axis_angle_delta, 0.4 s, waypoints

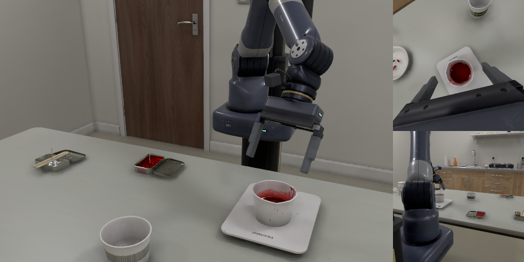R 614 239 145, 51 -13 -85, -24 -97 0, 110. Camera 1274 379 453, -84 -41 -35, -43 90 -1

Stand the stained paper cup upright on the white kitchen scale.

position: -1.8 -0.7 4.8; rotation: -0.70 0.63 0.33 0.1
